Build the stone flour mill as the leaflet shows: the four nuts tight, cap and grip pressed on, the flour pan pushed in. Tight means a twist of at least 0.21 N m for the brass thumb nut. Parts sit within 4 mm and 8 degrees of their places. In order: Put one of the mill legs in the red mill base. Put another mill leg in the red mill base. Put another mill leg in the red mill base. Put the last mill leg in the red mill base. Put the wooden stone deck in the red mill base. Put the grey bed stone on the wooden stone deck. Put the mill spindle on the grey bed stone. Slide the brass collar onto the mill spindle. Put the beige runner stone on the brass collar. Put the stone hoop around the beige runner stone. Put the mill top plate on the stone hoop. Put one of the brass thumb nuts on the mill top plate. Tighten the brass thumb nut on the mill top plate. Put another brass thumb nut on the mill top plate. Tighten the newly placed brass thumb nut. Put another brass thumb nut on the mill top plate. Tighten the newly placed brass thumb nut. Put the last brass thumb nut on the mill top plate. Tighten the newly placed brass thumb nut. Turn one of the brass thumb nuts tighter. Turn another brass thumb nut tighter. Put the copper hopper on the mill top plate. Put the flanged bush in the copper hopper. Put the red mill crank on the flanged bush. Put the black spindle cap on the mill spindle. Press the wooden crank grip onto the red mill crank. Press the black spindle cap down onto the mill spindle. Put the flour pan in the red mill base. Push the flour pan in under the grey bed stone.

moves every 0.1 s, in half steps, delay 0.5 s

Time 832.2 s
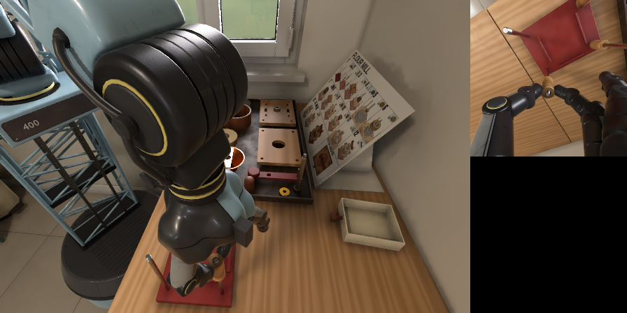C540 R485583289501600501559499581017t500478675i530595677m500518678r470595676e404448339

R497510500
R497510500
R500512500
R500512500
R500512500
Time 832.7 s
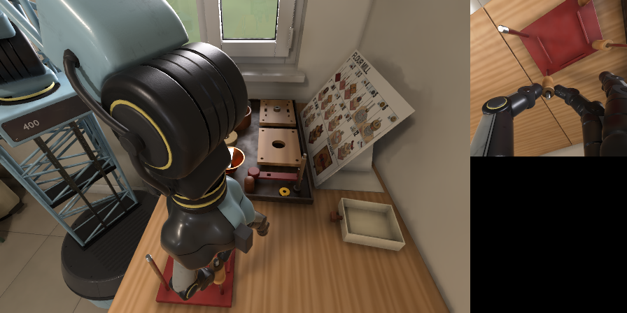C540 R485586289501600501559499581017t500478675i530595677m500518678r470595676e405449338

R500510500
R497512500
R497512500
R497514500
R499514498
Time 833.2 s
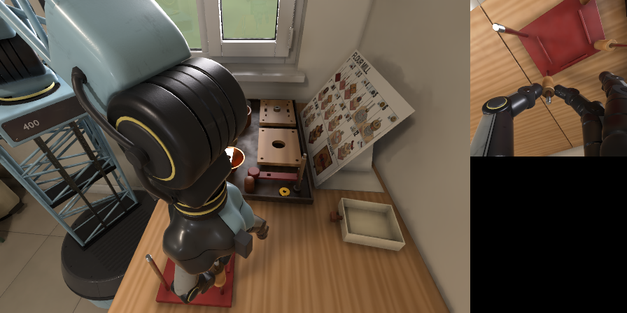C540 R485589289501600501559499581017t500478675i530595677m500518678r470595676e405450337

R499516498
R500516500
R498514501
R498512501
R498510501
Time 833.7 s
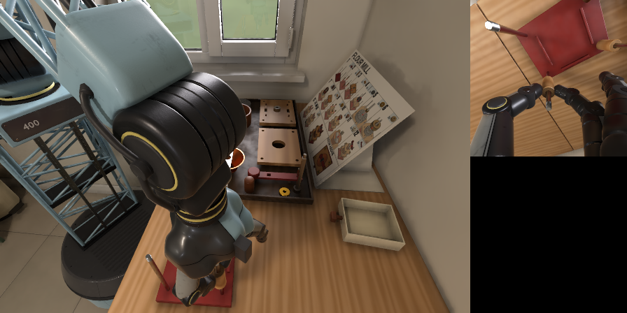C540 R485592289501600501559499581017t500478675i530595677m500518678r470595676e406451336

R498512501
R498512501
R498512501
R498512501
R498512501
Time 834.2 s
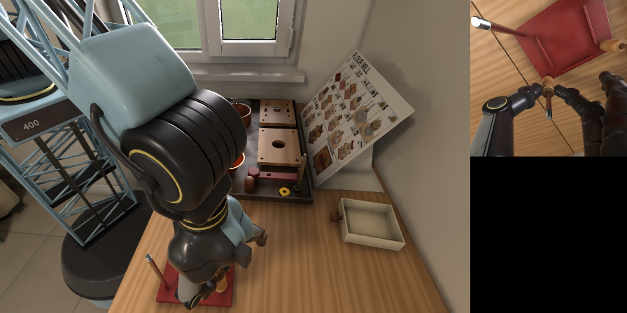C540 R485596289501600501559499581017t500478675i530595677m500518678r470595676e408453335

R498512501
R498512501
R498514501
R498514501
R497514503
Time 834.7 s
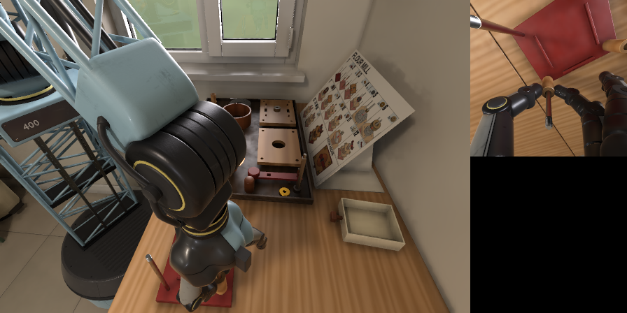C540 R485599289501600501559499581017t500478675i530595677m500518678r470595676e408455334

R497512503
R497512503
R498514501
R498514501
hold
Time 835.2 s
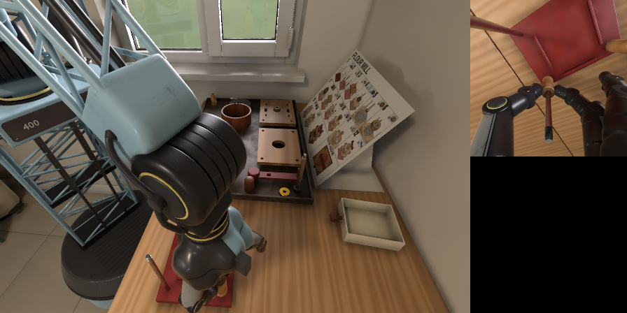C540 R485602289501600501559499581017t500478675i530595677m500518678r470595676e410456333

hold
hold
Rt500506499m500491497
Rt500501500m500499500
Rt500499500m500501500
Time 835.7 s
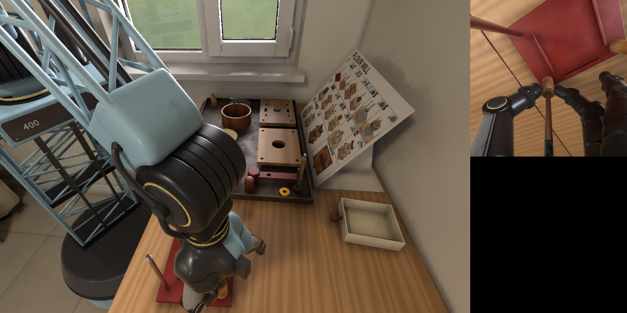C540 R485605289501600501559499581017t500478675i530595677m500518678r470595676e411458333

hold
Rt500499499m500501499
Rt500499500
Rt500495500m500504500
Rt500491500i500515492m500510500r500514493
Rt500490500i500517491m500511500r500520489
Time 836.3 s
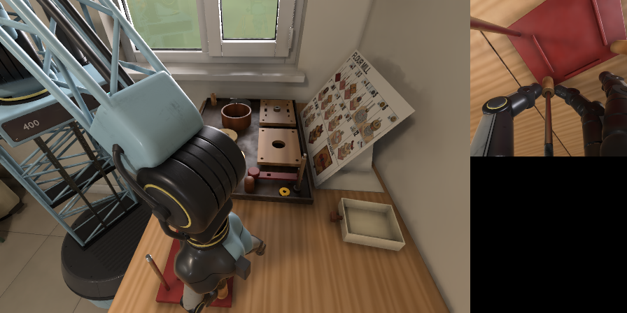C540 R485605290501600501559499581019t500477676i530595677m500519678r470595676e411458333

Ri500517490m500508500r500522486
Ri500514490r500515489
Ri500511492r500511491
Ri500511491r500507494
Rt500500501r500505496
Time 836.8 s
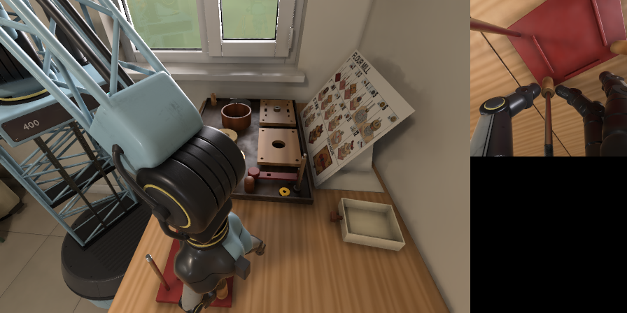C540 R485605290501600501559499581028t500473675i530597676m500524678r470597675e411458333

hold
Ri500502498
hold
hold
R500490500
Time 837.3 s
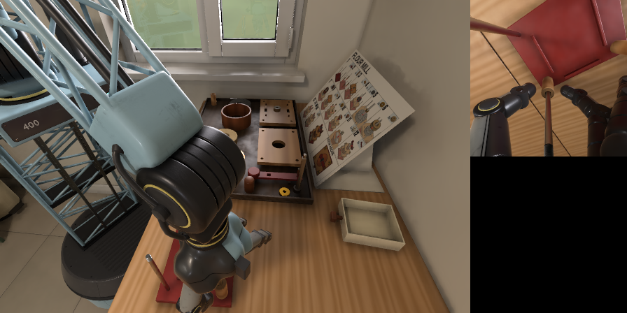C540 R485605290501600501559499581042t500465675i530620661m500531678r470622659e411458333

R502474499
R503448497
R504428499
R506408501
R507398502
R506394501
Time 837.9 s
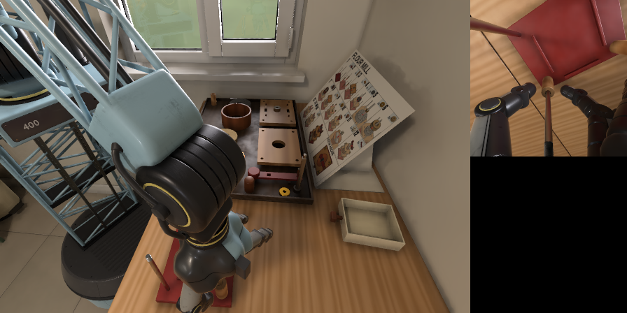C540 R485604289501600501559499581042t500465676i530625657m500531678r470625657e410458333

R503398503501498502500
R497416531502490499500
R488440564500482497500
R482466592499476493500
R481482603499472493500
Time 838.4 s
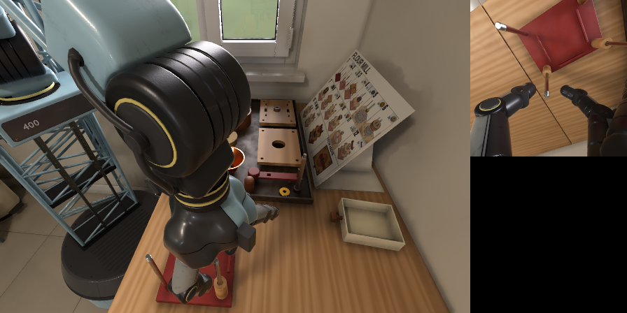C540 R486583289502600500559499581042t500465676i530625657m500531678r470625657e405449338

R479490607499470493500
R482492610499470493500
R482494610499470493500
R483496609501470494500
R486496607501470494500
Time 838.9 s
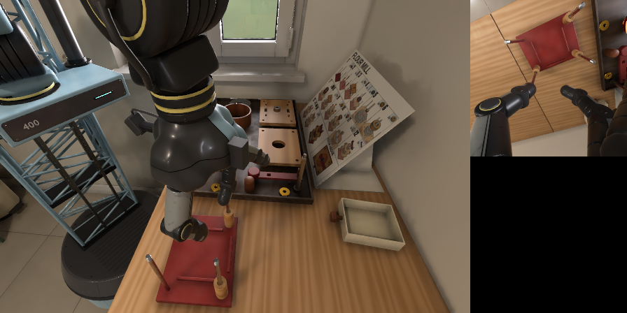C540 R484567303505600500547497588042t500466676i530625657m500531678r470625657e395437348

R489494607502470493500
R489494607501470492500
R486498607501470492500
R485498608499470493500
R483496609499470493500
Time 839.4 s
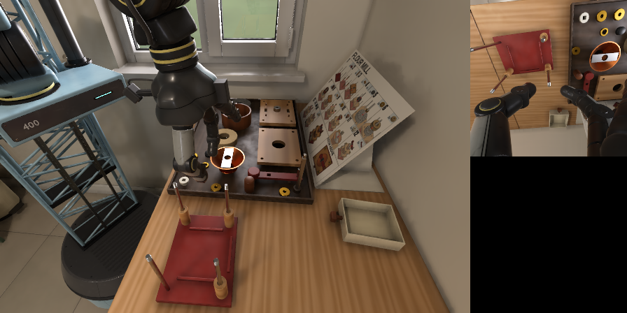C540 R479565331511599501522497598042t500466676i530625657m500531678r470625657e386427360

R483494606502470493500
R485494605502470493500
R488496603502468493500
R489500607504464492500
R488504603505464491500
